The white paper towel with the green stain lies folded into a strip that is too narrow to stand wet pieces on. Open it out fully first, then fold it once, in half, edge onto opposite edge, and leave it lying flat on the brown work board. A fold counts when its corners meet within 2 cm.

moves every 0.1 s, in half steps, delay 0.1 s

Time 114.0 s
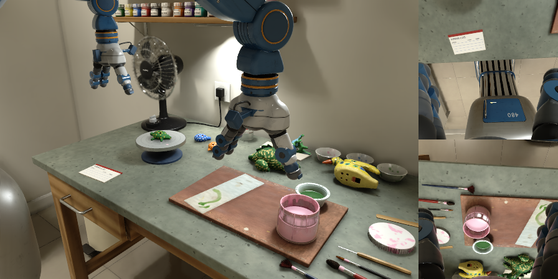C522 R520561376500600500422500563115t500428616i515570617m485570617e458468351 L431549476500600500578500437115t500572616i515429617m485429617e369464440

hold
R489510520500502500500t500505500i500494500m500494500
R473526552500506500500t500511500i500488500m500488500
R462536572500508500500t500511500
R459540577500508500500t500510499i500490499m500490499
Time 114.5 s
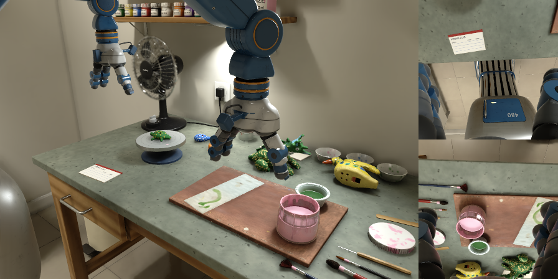C522 R517564383500600500424500565105t500435617i515563618m485563618e458468354 L431549476500600500578500437115t500572616i515429617m485429617e370464440

R461540574500510500500t500510499i500490499m500490499
R461540574500510500500t500511500i500489500m500489500 L500498498
R461538576500508500500t500511500i500488500m500488500
R461538576500508500500t500512500i500488500m500488500
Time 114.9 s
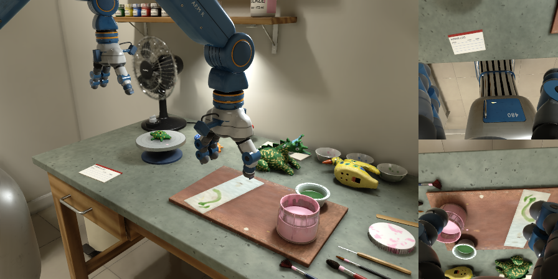C522 R508573400500600500429500570082t500447616i515551617m485551617e458471364 L431549476500600500578500437115t500572616i515429617m485429617e369464440

R461538574502508500500t500511500i500488500m500488500
R461540574502508500500t500512500i500488500m500488500
R461540574500510500500t500512500i500488500m500488500
R461538574500510500500t500512500i500489500m500489500
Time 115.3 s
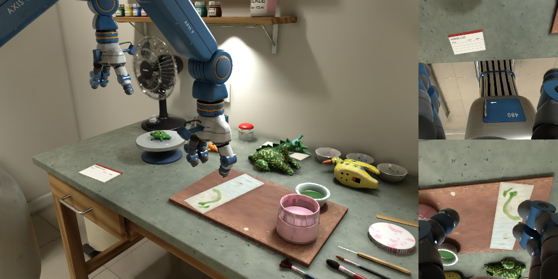C522 R499582417500600500433500575057t500459616i515539618m485539618e458475375 L431549476500600500578500437115t500572616i515429617m485429617e369464440

R472528556t500504499i500497499m500497499
R486512523t500511496i500491497m500491497
Rt500502500i500499500m500499500
Rt500508498i500494499m500494499
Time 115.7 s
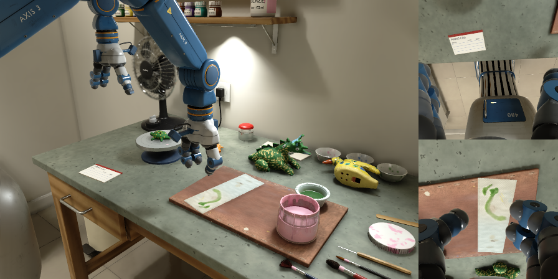C522 R494587426500600500436500577038t500469615i515530616m485530616e457480384 L431549476500600500578500437115t500572616i515429617m485429617e369464440

Rt500499501i500500501m500500501
R516514509504500497500t500503499i500497499m500497499
R537536524507500493500t500498501i500501501m500501501
R550550531510500490500t500498501
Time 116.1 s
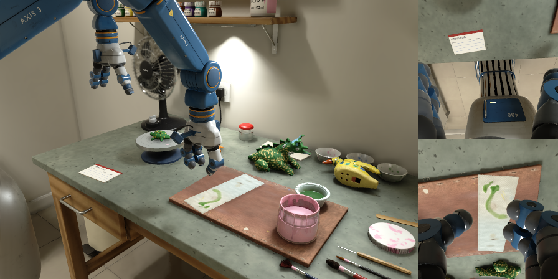C522 R497589427501600502436500577034t500472615i515528616m485528616e457481384 L431549476500600500578500437115t500572616i515429617m485429617e369464440

R555552533510500490500
R553552533510500490500
R553552533512500490500
R548550530510500490500
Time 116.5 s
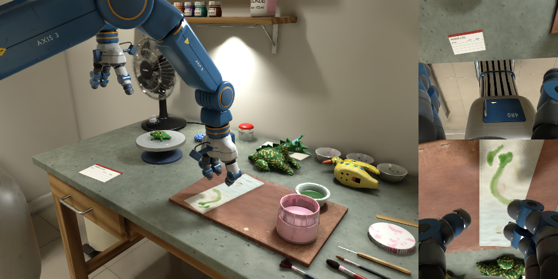C522 R509601435508599509436499577037t500470616i515529617m485529617e463494389 L431549476500600500578500437115t500572616i515429617m485429617e369464440

R543548527510500490500
R532542521509500492500
R518532511
R507524505
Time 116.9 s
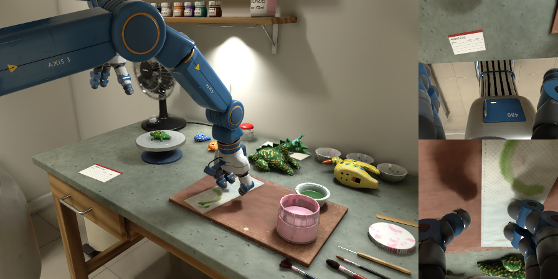C522 R517611440514598515436497577037t500470616i515529617m485529617e467507391 L431549476500600500578500437115t500572616i515429617m485429617e369464440

R500518502
R500510500
R500504498
hold
R500504498
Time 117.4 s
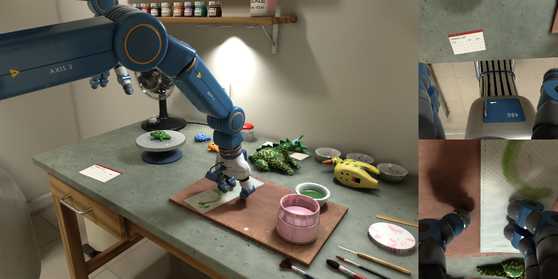C522 R517614441514598516436497577037t500470616i515529617m485529617e467511391 L431549476500600500578500437115t500572616i515429617m485429617e369464440

hold
R501504496
R505504493
R506502491
R506504489
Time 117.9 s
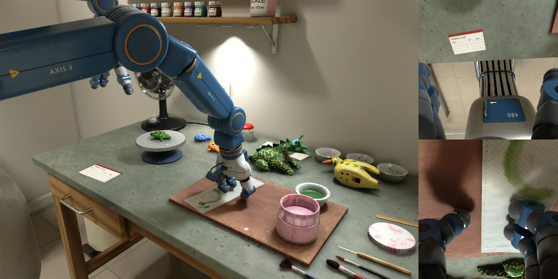C522 R518614440514598516436497577037t500470616i515530617m485529617e468511391 L431549476500600500578500437115t500572616i515429617m485429617e369464440

R506504489
R508504488498500498500i500498500
R508504488i500497500
R508504488
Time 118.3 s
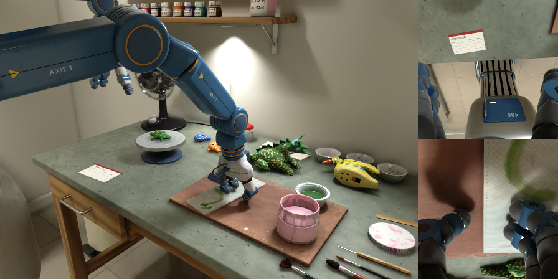C522 R519614439514598516436497577038t500470616i515531618m485529617e468511390 L431549476500600500578500437115t500572616i515429617m485429617e369464440

R508504486i500496500
R508504486
R508504488i501495499
R508504488
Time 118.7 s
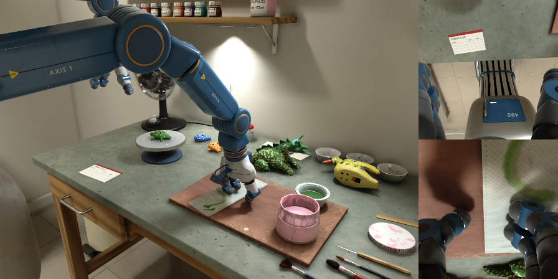C522 R521614437514598516436497577037t500470616i514531618m485529617e469511389 L431549476500600500578500437115t500572616i515429617m485429617e369464440

R504504491i502496499
hold
R501504496
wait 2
R499496496i502497499
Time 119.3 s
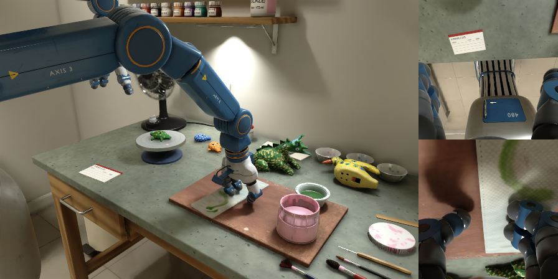C522 R521614436514598516436497577037t500470616i515529617m485529617e469512388 L431549476500600500578500437115t500572616i515429617m485429617e369464440

R498486498t500499500i502498499
R492480510494498503500t500494500i502505500m500506500
R483482519488494510500t500491500i500510500m500508500
R476490525481490516500i499510501
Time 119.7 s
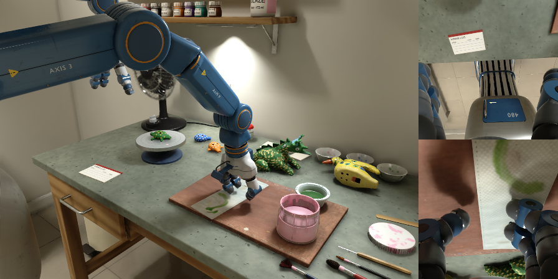C522 R520611437512598513435498576040t500467616i517529617m485531617e469510389 L431549476500600500578500437115t500572616i515429617m485429617e369464440

R475496529477490518500t500495500m500505500
R478498524482492515500
hold
hold
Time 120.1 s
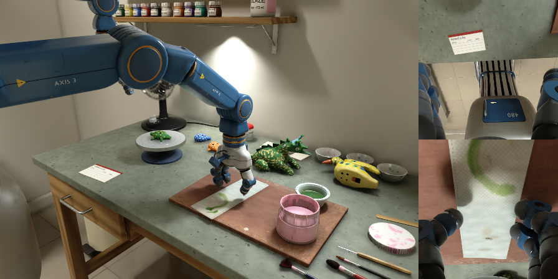C522 R516611443500600500430500572053t500461616i516537618m485537618e466519395 L431549476500600500578500437115t500572616i515429617m485429617e369464440

hold
hold
R502510500
R502522498
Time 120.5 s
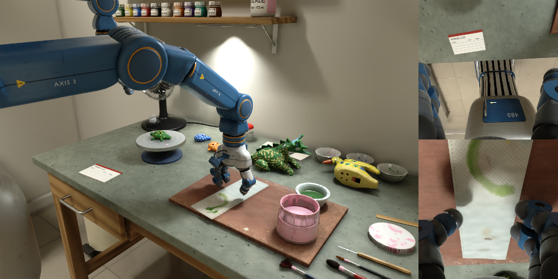C522 R516611442500600500430500572053t500461616i515537618m485537618e466520396 L431549476500600500578500437115t500572616i515429617m485429617e369464440

R501524496
R502518498
hold
hold
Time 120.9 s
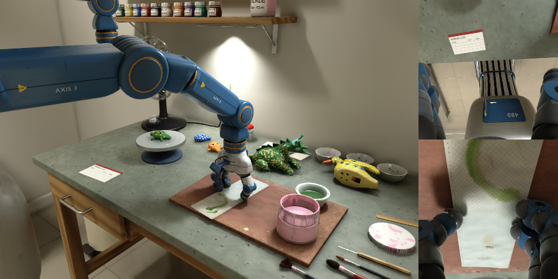C522 R516615442500600500431500572053t500461616i516537617m485537617e466524396 L431549476500600500578500437115t500572616i515429617m485429617e369464440

L500500500
hold
Rt500502500i499498500m500498500
R498506500t500503500i499497500
R496504501t500507499i499494499m500495499
R496504501t500510497i499492498m499492498
R496504503t500509497i500492498m500492498
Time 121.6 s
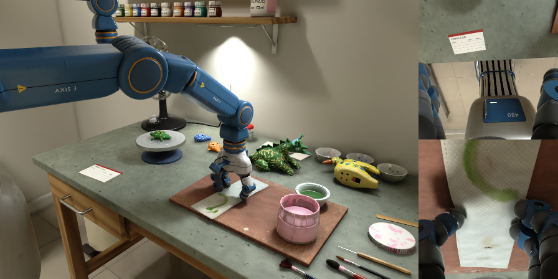C522 R516615442500600500431500572049t500463616i516535617m485535617e466524396 L430549476500600500578500437115t500572616i515429617m485429617e369464440

R496504503t500508498i500492499m500493499
R496502501i500494499m500494499
R498502500t500504500
R498502502t500504500i500495500m500495500
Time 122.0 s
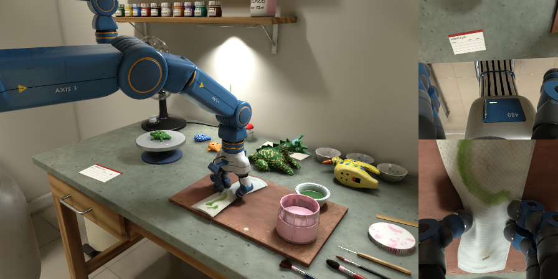C522 R515615443500600500430500572033t500473613i515528616m485528616e466524396 L431549476500600500578500437115t500572616i515429617m485429617e369464440

R496500503i500496500
R496500503t500503500i500496500m500496500
Rt500503499i500496499m500496499
R496500503t500503499i500496499m500496499
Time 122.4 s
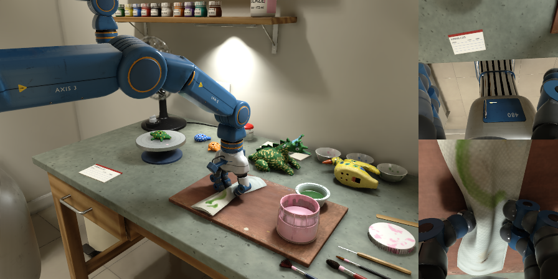C522 R514615444500600500431500572025t500476613i515524616m485524615e465524397 L431549476500600500578500437115t500572616i515429617m485429617e369464440

R496500503t500503499i500496499m500496499
R496500503
R496500503t500502500
R496498503t500502500i500498500m500498500
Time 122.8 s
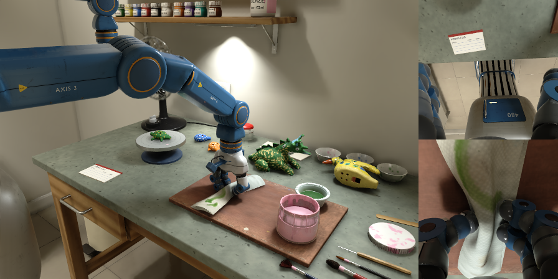C522 R514616444500600500431500572018t500479612i516520615m485520614e465524397 L431549476500600500578500437115t500572616i515429617m485429617e369464440

hold
Rt500502500i500498500m500498500
Rt500502500
Ri500498500m500498500
Rt500502500
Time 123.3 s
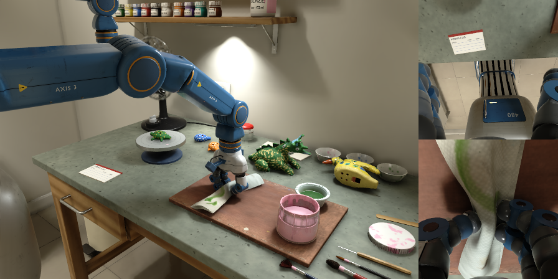C522 R513615445500600500431500572013t500482612i516517615m485518614e465524397 L431549476500600500578500437115t500572616i515429617m485429617e369464440

Ri500498500m500498500
R502500498t500502500i500498500m500498500
R503500495
R503500493
R505498493t500499501m500500501
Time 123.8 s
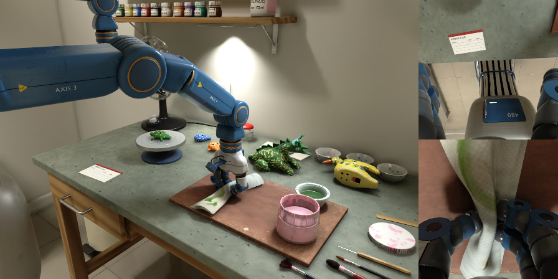C522 R514616444500600500431500572009t500484612i516516615m485516615e465524397 L431549476500600500578500437115t500572616i515429617m485429617e369464440

R507498493t500498501i500501501m500501501
R505500495t500497502i500502502m500502502
R505500495t500497502
R505500493i500502501m500502501
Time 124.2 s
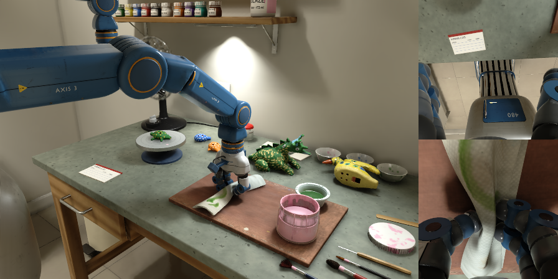C522 R515615443500600500430500572012t500482614i516516616m485517616e466524396 L431549476500600500578500437115t500572616i515429617m485429617e369464440

R504502491t500498501
R505502493
R503502495i500501501
Rt500499501
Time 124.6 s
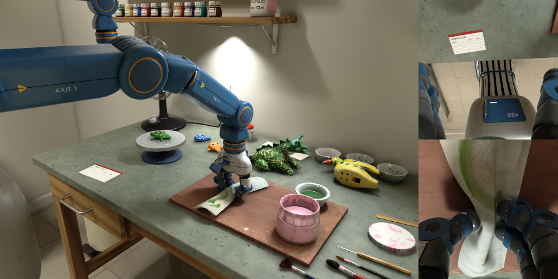C522 R516615442500600500431500572015t500480615i516518616m485519616e466524396 L431549476500600500578500437115t500572616i515429617m485429617e369464440

hold
Rm499501501
hold
Rt500499500
R501502496498500498500t500498500i500502500m500502500
R503502493t500497500i500504500m500503500
R505504493498500498500t500493500i500508500m500507500
R505502493t500496500i500505500m500504500
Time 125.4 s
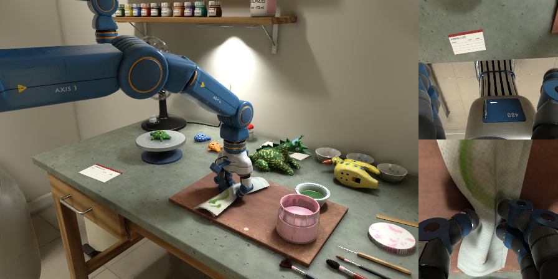C522 R517615442501600499431501572019t500478615i516519617m485520617e466524396 L431549476500600500578500437115t500572616i515429617m485429617e369464440

R505502493t500492500i499510500m499509500
R505502493t500496501i499507501m499506501
R505502493t500492500i499512500m499511500
R503502495t500496501i500508501m499508501
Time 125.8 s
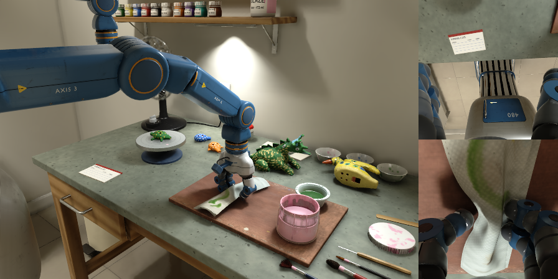C522 R518615440501600499431502572033t500472616i515527617m485527617e466524395 L431549476500600500578500437115t500572616i515429617m485429617e369464440

R503504495498500498500t500492500i500513500m499512500
R503502495t500496500i500509500m499509500
R501502496t500492500i500513500m499513500
R502502498500500498500t500496500i500509500m500509500
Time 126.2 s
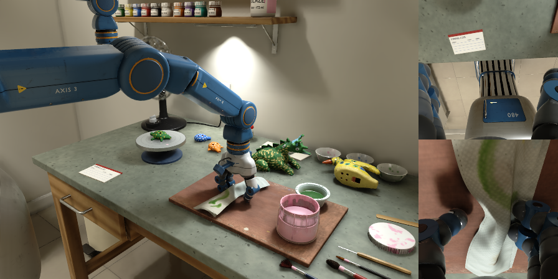C522 R519615439502600498431503572047t500465616i515536617m485535617e467524395 L431549476500600500578500437115t500572616i515429617m485429617e369464440

R503502495t500493500i500513500m500513500
R501502496498500498500t500496500i500510500m500510500
R503502495t500493500i500512500m500512500
R502502498498500498500
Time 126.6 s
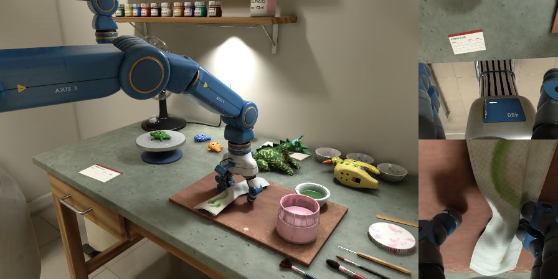C522 R520615438503600498431504572063t500459616i515545617m485545617e467524394 L431549476500600500578500437115t500572616i515429617m485429617e369464440

R501502496498500498500t500493500i500510500m500510500
R501502496
Rm500505500
Ri500502500m500502500
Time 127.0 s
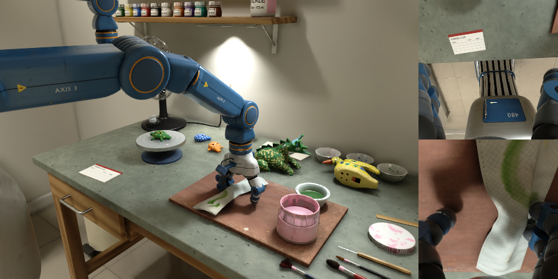C522 R521614437503600497431505572077t500453616i515553617m485553617e467524394 L431549476500600500578500437115t500572616i515429617m485429617e369464440

Rm499500500
Ri500499500m500498500
R498502500i500497500m500497500
R496492503i500496501m500496501
R496480503i500495501m500496501
R496472503m500496501
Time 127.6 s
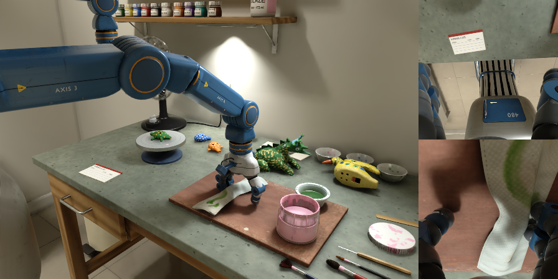C522 R521614437503600497431505572078t500451616i515553617m485552617e467523394 L431549476500600500578500437115t500572616i515429617m485429617e369464440

R494468503i500496500m500496500
R492468501
R489468498e491460504
R478478492e492454499
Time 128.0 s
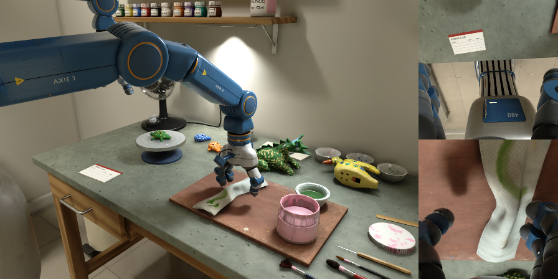C522 R520607438504600496431505572074t500451616i515548617m485548617e466517394 L431549476500600500578500437115t500572616i515429617m485429617e369464440

R467484488502500502500e494448491
R460490483503500504500
R458494479503500506500
R458496479505500505500
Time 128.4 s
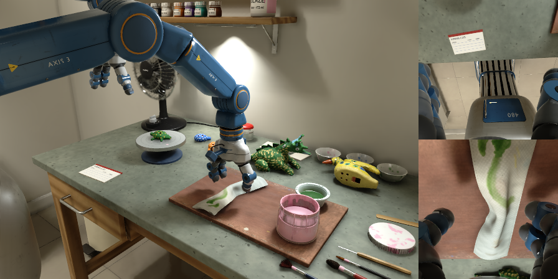C522 R513604435503600498431504572073t500451616i515548617m485548617e465506393 L431549476500600500578500437115t500572616i515429617m485429617e369464440

R460496483
R476496490
hold
hold
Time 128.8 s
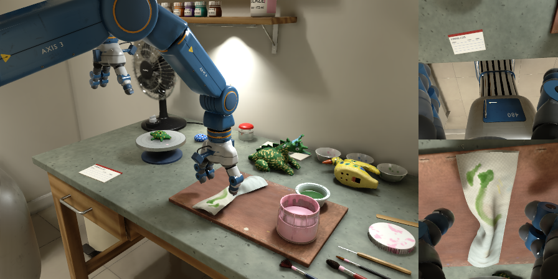C522 R506603432500600500431500572073t500451616i515548617m485548617e464499390 L431549476500600500578500437115t500572616i515429617m485429617e369464440

hold
R502502502t500503500i500496500m500496500
R505504507t500509500i500491500m500491500
R506504509t500512500i500488500m500488500
